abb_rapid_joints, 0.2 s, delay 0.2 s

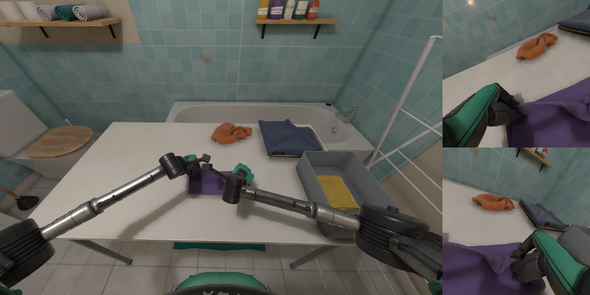R joints 43 29 -77 104 -2 -89 111, 471 -58 29, 25 10 -96, 82 -56 16, 0, tips 13 38 123, 21 50 125, 6 53 127, -13 47 121, -28 49 109. L joints 36 39 -57 102 20 -60 70, 505 99 26, 2 -24 -97, -99 -12 1, 0, tips 14 -46 125, 22 -53 127, 2 -50 126, -12 -47 122, -28 -49 110. Torso joints 314. Base. Head 0 41. Camera 109 0 573, 71 0 -70, 0 -100 0
T_ROB_R: MoveAbsJ [43.4,28.5,-77.4,104.1,-2.4,-89.5,110.8], vmax, fine, tool0;
T_ROB_R: g_MoveTo 0.0;
T_ROB_R: Set_thumb [12.9,37.6,123.4];
T_ROB_R: Set_index [21.3,49.5,125.4];
T_ROB_R: Set_middle [5.7,52.8,127.1];
T_ROB_R: Set_ring [-12.9,46.9,121.2];
T_ROB_R: Set_little [-27.9,49.2,109.3];
T_ROB_L: MoveAbsJ [35.6,39.0,-57.3,101.9,20.3,-60.0,69.9], vmax, fine, tool0;
T_ROB_L: g_MoveTo 0.0;
T_ROB_L: Set_thumb [14.4,-45.6,124.7];
T_ROB_L: Set_index [22.4,-53.4,126.6];
T_ROB_L: Set_middle [1.9,-49.6,126.2];
T_ROB_L: Set_ring [-12.3,-47.1,121.5];
T_ROB_L: Set_little [-28.0,-49.4,109.6];
Set_torso [314.2];
Set_base [0.0,0.0,0.0];
Set_head [-0.1,41.3];

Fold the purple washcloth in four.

T_ROB_R: MoveAbsJ [43.4,28.5,-77.3,104.2,-2.4,-89.6,110.8], vmax, fine, tool0;
T_ROB_R: Set_thumb [21.6,77.7,99.7];
T_ROB_R: Set_index [18.1,23.9,111.4];
T_ROB_R: Set_middle [4.8,37.0,118.5];
T_ROB_R: Set_ring [-12.9,46.7,121.1];
T_ROB_R: Set_little [-27.8,49.9,109.2];
T_ROB_L: MoveAbsJ [36.4,38.3,-57.1,99.7,21.0,-59.1,68.8], vmax, fine, tool0;
T_ROB_L: g_MoveTo 37.5;
T_ROB_L: Set_thumb [15.7,-18.1,124.5];
T_ROB_L: Set_index [21.5,-76.9,125.9];
T_ROB_L: Set_middle [4.0,-80.4,127.1];
T_ROB_L: Set_ring [-14.0,-79.4,123.2];
T_ROB_L: Set_little [-28.4,-76.4,109.8];
Set_base [0.0,0.1,0.0];
